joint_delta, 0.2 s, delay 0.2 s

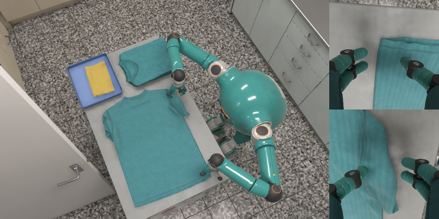R joints 84 90 -27 138 -73 101 74, 364 -254 50, 5 0 -100, -100 2 -5, 49, tips 0 -32 145, 12 34 146, -12 33 146. L joints 117 94 -70 128 106 -90 -118, 415 262 48, 4 0 -100, 100 -2 4, 48, tips 0 33 145, 12 -32 147, -12 -33 147. Torso joints 341. Base. Camera 797 499 1794, -17 -36 -92, -90 44 -1

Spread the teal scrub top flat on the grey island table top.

R467500489515463474500503t500498501i500500500m500501500 L470499488513468530505496t500499500i500501501m500502500 B500500500
